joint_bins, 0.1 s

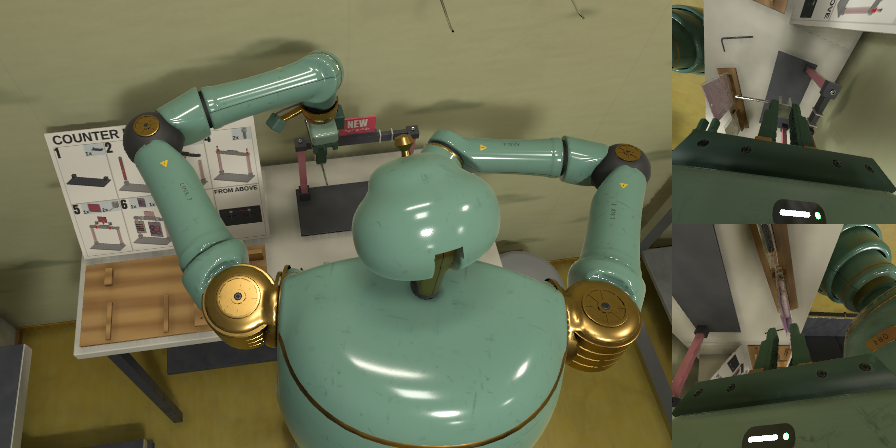R joints 89 25 -95 112 -109 80 -59, 346 5 174, -20 31 -93, -86 -51 1, 18. L joints 103 39 -92 105 133 -112 29, 456 169 266, -1 1 -100, 96 29 0, 16. Torso joints 371. Base. Camera -277 90 1232, 51 3 -86, 6 -100 0

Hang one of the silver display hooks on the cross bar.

128 128 128 128 128 128 128 41 127 113 128 113 128 128 125 0 128 128 128 128
